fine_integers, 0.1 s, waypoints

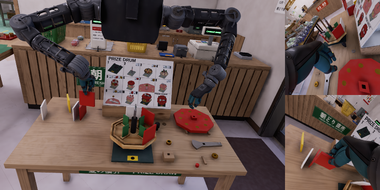R 249 -219 997, -2 0 -100, -98 21 2, 3, tips 15 37 124, 24 54 126, 6 56 125, -10 42 56. L 282 388 972, 0 0 -100, -48 88 0, 16, tips 15 -31 124, 24 -62 125, 6 -62 125, -10 -40 66. Base. Camera 1208 -11 1516, -88 9 -47, 5 99 10
24855,-21880,99714,19601,-24342,-150,314,1463,3687,12434,2422,5440,12578,589,5564,12528,-990,4234,5573,28178,38808,97215,-7785,30432,33,1582,1529,-3134,12448,2389,-6226,12530,630,-6207,12508,-977,-4042,6620,0,0,0

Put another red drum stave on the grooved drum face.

26702,-14475,99693,24956,-18804,-128,0,1698,5251,11870,2237,4739,12328,541,4921,12190,-988,4237,5566,28188,38761,97225,-7733,30434,61,1582,1542,-3143,12449,2396,-6320,12595,632,-6178,12507,-975,-4043,6630,4,1,-1
